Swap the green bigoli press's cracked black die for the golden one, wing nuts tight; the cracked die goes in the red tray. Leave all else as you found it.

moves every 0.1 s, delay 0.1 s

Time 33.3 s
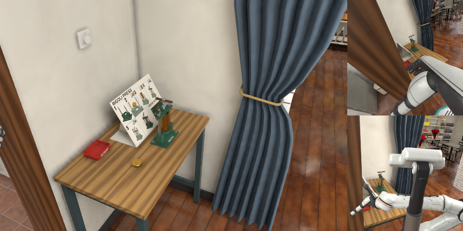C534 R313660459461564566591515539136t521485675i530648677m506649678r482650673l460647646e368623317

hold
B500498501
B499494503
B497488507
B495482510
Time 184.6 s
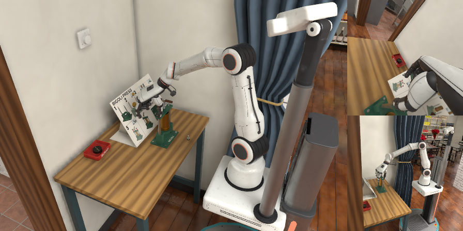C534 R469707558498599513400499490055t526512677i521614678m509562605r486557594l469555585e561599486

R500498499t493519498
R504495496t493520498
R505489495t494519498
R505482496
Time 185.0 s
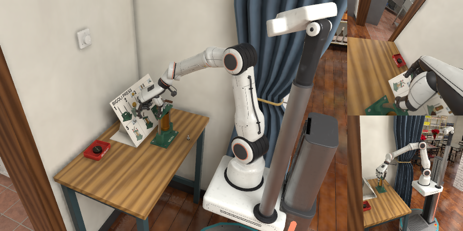C534 R471706556498599513400499490044t522522676i521614678m509562605r486557594l469555585e563598484

R504474499t496508499
R503468500t499499500i500499500
R513465505499501500500t502490501i500494491
R530468512497503500500t503489501i501488481
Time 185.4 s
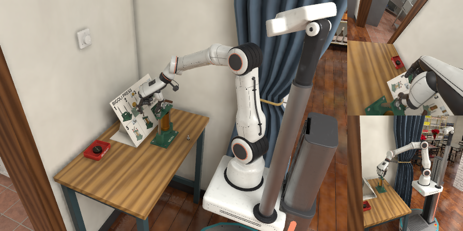C534 R472694556497599514401498490036t518530675i521614678m509562605r486557594l469555585e567596479

R546475518496505500500i502489480
R554485521496506499500t501496500i502490488
R557491522495507499500t501500499i500501501
R558493523495507499500t501511496i500496499m500500498r500500498l501500498
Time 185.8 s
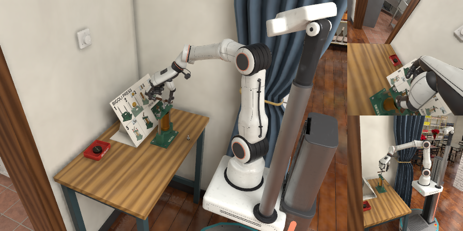C534 R492685563497600509400497498038t521521676i524598657m509562605r486557594l469555585e573595475

R559500523495507498500t501502496i501496499m500501500r500499500l501500500
R555510521495506498500t500503491i500498497m500500501
R547526517496505498500t501505484i500497499r500500501l500500501
R537543513497504498500t501511484
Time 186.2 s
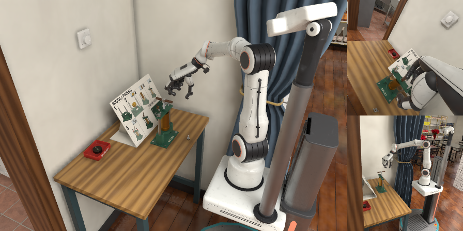C534 R516687572497600503400497508031t522527668i524596656m509562605r486557594l470555585e575596479

R523554508498503498500t501510489
R511560504t500502500i500497499m500500499
R504561500t500505502i502490497m500500496r500501497l500501497
R501561498t500496499i500499500m500501500r499500500l501500500
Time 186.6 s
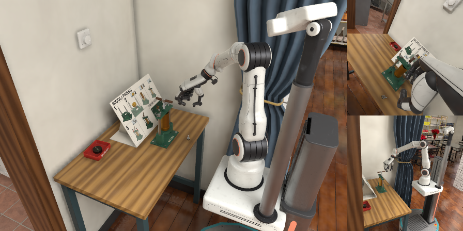C534 R524707575498600499401498511020t523537656i524594656m509561605r486557594l470555585e574598487

R501559499t501499497r500500501
R501559499t501501498i499505502m500500503
R501553499t501504500m500500501
R500545498t501503500
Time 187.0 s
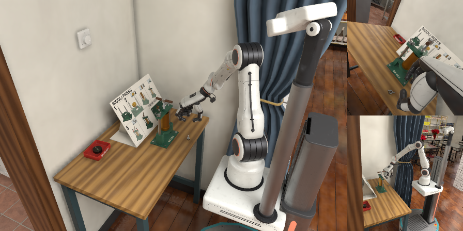C534 R525733575499600499401499511020t524536655i524593656m509562605r486557594l470555585e572603501

R500537498
R501530498
R501519499
R501508499
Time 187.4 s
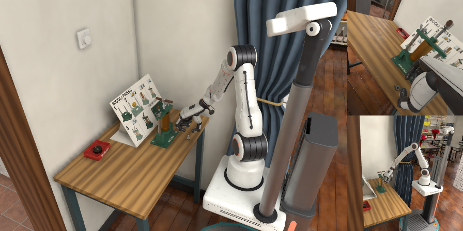C534 R525751575499600499401499511017t524539655i524593657m509562606r486557594l470555585e570610512

hold
hold
R500501499500499500500
R500512498500494500500
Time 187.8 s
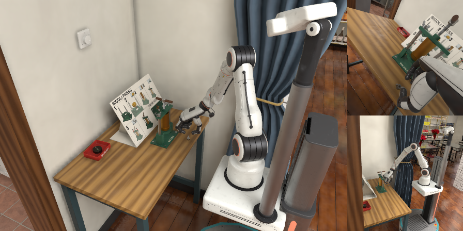C534 R525752575499600500401499511017t524539655i524593657m509562606r486557594l470555585e570610512

R500523498501489501500
R500525498500491501500
R500519499500496500500
R500509499
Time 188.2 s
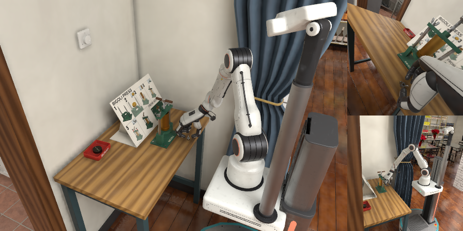C534 R525761574498600499400498499017t524539655i524593657m509562606r486557594l470555585e569616521

R500502499
hold
R500501499500500500500t500502500i500498501
Rt500507500i501492501
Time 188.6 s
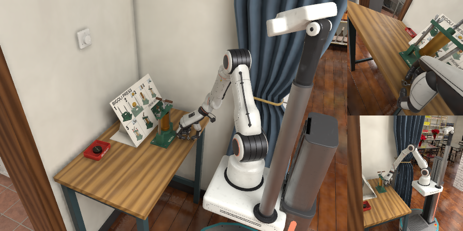C534 R524762574498600500400498498017t525540655i525593656m509562606r486557594l470555585e569616521

Rt500511500i501489501
R501500499t500510500i501490500
Rt500501500i500495500
Rt500495499i500499499
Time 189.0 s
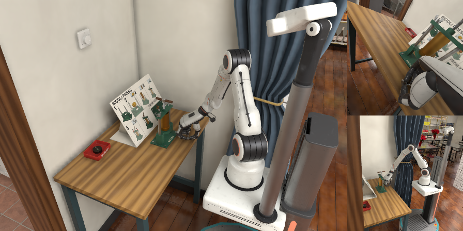C534 R524762574498600500400498498003t524548655i525584657m509562605r486557594l470555585e569616521

R501500499t501499498i501496498m500500497r500500497l500501498
Rt500504497i501493497m500499495r500500496l500500496
Rt501509497i502491497r500500496l501500496
R500496499i501492497m500500495r500500496l501501496
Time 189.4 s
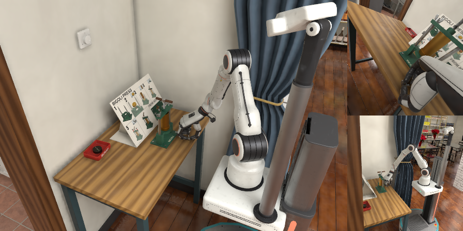C534 R525762574499600500400499498003t525547653i526580655m509561601r486557590l470556581e569616521

R500492499t501506499i501495499m500500495r500500496l501501496
R500486499t500503499i500497499m500500496r500500496
R500483499m500500496r500501496l500501497
R500488499m500500496r500501496l500501497
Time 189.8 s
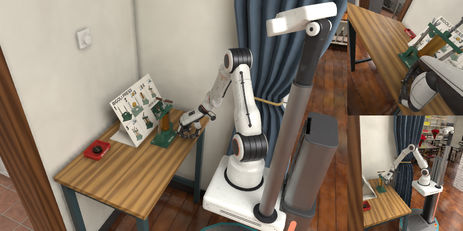C534 R525758574499600500400499498003t525547654i526580656m509561596r486557586l470557577e569614519

Rm500501496r499501496l500501497
hold
Rm500502498r499502498l500501498
hold
hold
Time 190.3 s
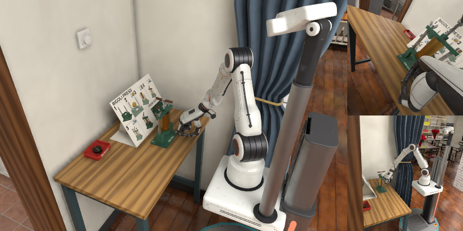C534 R525756574499600500400499498004t524546654i526580656m509564591r486560581l469559573e569613517

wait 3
R500485499
R500468499
R500454499t501504499i501496498r500501499
R500447499t501505499i501495498m500500499
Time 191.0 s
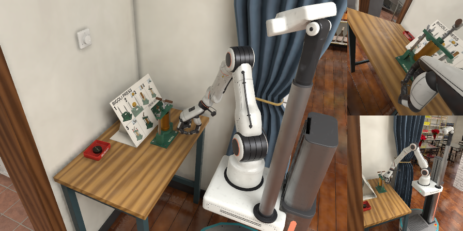C534 R524748574498600500400498499004t524546654i526580656m509564591r486560581l469559573e571608510

R500442500t501506498i501494497
R500439501t501507498r500501499
R500440500t500507497i501493496m500500499
R498440501t501508497i502492496l500501499
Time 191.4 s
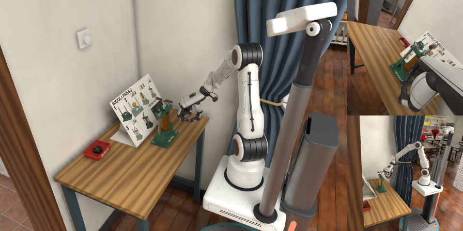C534 R525723574498600501400498499004t525547654i526580656m509564590r486561580l469559573e573600495

R491442506499501500500
R481448511499502500500t501509497i502491496
R468461519499503500500i501491496
R458474525499505500500
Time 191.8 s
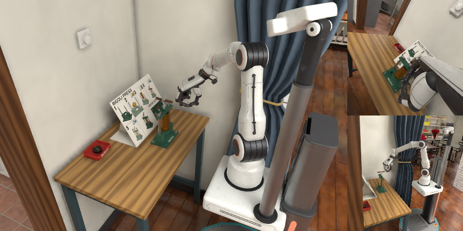C534 R519700578498600501400498501003t525547654i527580656m509564589r486561579l469560572e572599490

R454486527499506500500
R458493525500506500500
R467505519501505501500
R477515513
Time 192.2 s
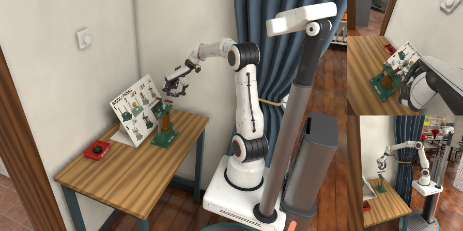C534 R501695589500600499400500509003t525547655i526580656m509564589r486561579l469560572e566603500

R487520506
R497519501502501501500
R500511499
R501503499
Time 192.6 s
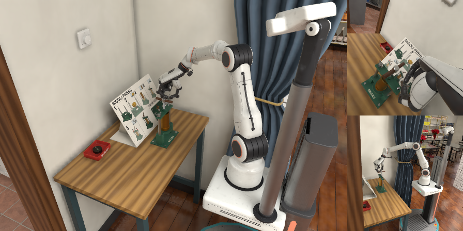C534 R496703592499600500401499511003t525547655i526580656m509564589r486561579l469560572e564605503

hold
Rt501507497i501494497
R501501499t501504498i501496498
R501507500l501499501
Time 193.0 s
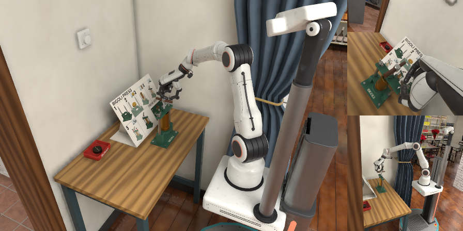C534 R496703592499600500401499511003t525547655i526580656m509564589r486561579l469560572e564605503

R500513500m500500501
R500513500499500500500
R501509499
R501505499
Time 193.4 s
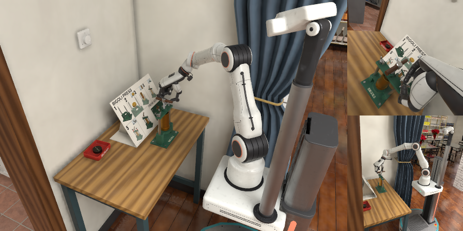C534 R496708592499600499401499511004t525547654i526580656m509564590r486561580l469559573e563606505

R501504499
R500503499
R501503499
R501503499
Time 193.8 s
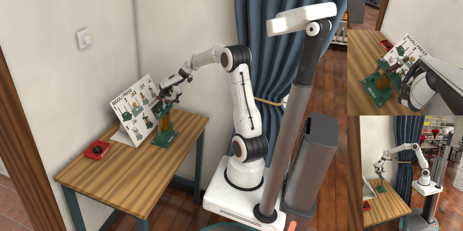C534 R496710592499600499401499511004t525547654i526580656m509564590r486561580l469559573e563607506

R501502499
Rt500505499i501495498
hold
Rt500505498i501494497
Rt500506498i501493497m500500499
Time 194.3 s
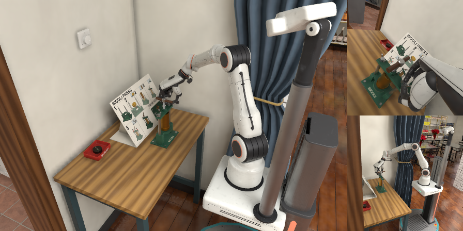C534 R496711592499600499401499511003t525548654i526580657m509564590r486561580l469559573e563607506

Rt500505498i501494497
R501499499500504500500t500502499i500498499m500501500
R501499499500507500500t500499500i500501500m500500501
R501499499501505501500t500498500
R501498499t500498500i500502500
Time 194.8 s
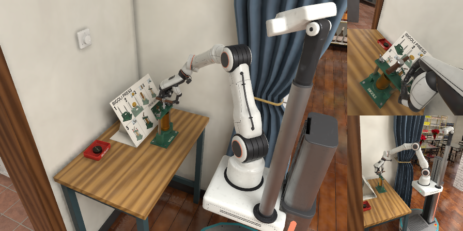C534 R496711592498600500402498518005t524546655i526582657m509564590r486561580l469559573e563606504

R500496499500499500500t501497500i500502500
R499495498500498500500t500495500i499507500m500499502r500499502l500499502
R498492498501497500500t499490501i498513499m500499508r500498506l501498505
R497490498501497500500t498487503i498516499m500498510r500498505l500498504
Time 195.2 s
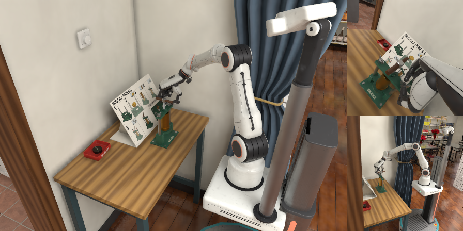C534 R496709592498600500401498515015t524540655i525590657m509563593r486559582l469558575e563606504

R496490498500497500500t495485512i497517509m500499510r500498509l501498508
R495492497500497500500t497486518i497516520m500500507
R494495497500498500500t502488516i498512519r500499507l501499505
R494497497t502493510m500500502r500500503l501500503
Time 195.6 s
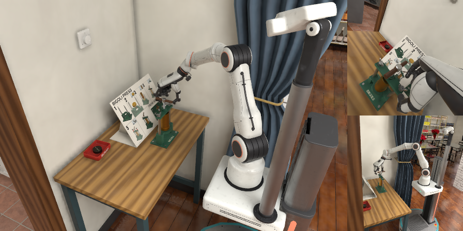C534 R493706591498600501401498511045t521521673i521612675m509562604r486557592l470555583e563606504

R494499497t500497504i500502503r500500502
R494499497l500500501
R494499497t502500500m500500501
R494499496t500500499
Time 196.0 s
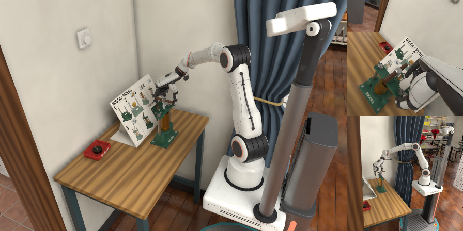C534 R490706591498600500401498511048t522518677i521614678m509561605r486557594l470555585e562606504

R493499494
R491499492t498500500
R487500491
R483500493
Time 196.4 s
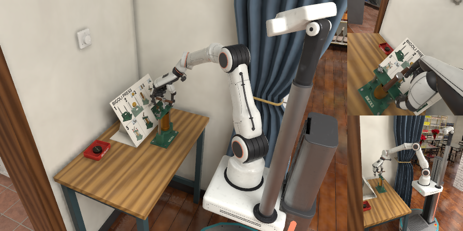C534 R487706588498600500401498511050t522517677i521614678m509562606r486557594l470555585e561606503

R482500500
R483499508t500504500
R489499515t499505500
R496500518t498506500
